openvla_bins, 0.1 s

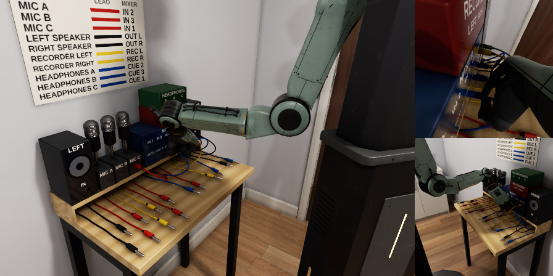R -126 62 1032, -39 74 55, 67 -18 72, 0, tips 18 46 127, 25 66 131, 8 54 76, -14 51 68. Base. Camera 539, 2 -92 -39

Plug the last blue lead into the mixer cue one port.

130 128 127 128 128 128 0 127 123 130 126 134 130 128 127 132 128 127 131 128 128 128
